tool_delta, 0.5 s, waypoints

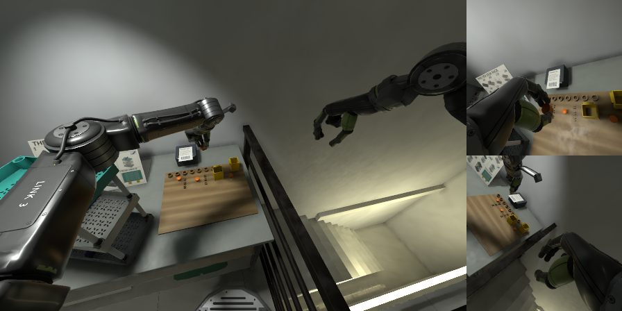R 264 266 355, -1 100 0, -55 0 83, 24, tips 15 27 124, 24 66 125, 6 67 125, -10 41 65, -21 40 59. L -127 413 505, 0 100 0, 69 0 -73, 16, tips 16 -32 124, 23 -63 125, 6 -65 125, -10 -43 56, -22 -41 51. Base. Head 0 43. Camera 689, 0 68 73, 100 0 0

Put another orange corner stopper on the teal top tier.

R499523500500499531501t500500500i500501500m500500500r500500500l500500500 L493538449499500541485t501489496i499506498m500505498r500500500l500500500 B500500500 E501500
